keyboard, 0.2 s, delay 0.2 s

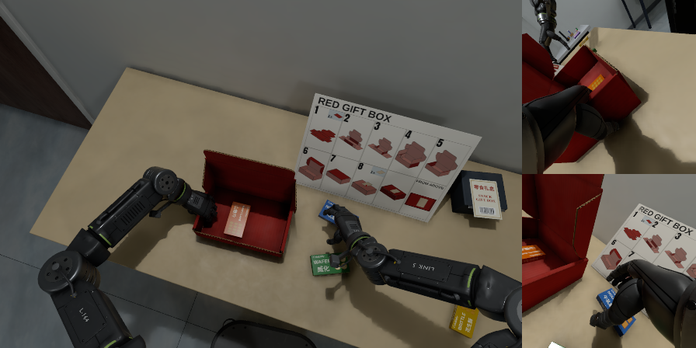R 180 925 240, -31 94 14, -2 -15 99, 62, tips 13 2 105, 18 76 106, 4 76 106, -10 77 102, -23 78 90. L -170 1013 295, 0 100 0, -95 0 31, 3, tips 13 -32 104, 18 -48 104, 3 -48 103, -11 -47 102, -23 -48 92. Base. Camera 1027, 0 92 39, 100 0 0

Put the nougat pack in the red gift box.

R> d9 f4 w14 k2 e8 l1 L> x3
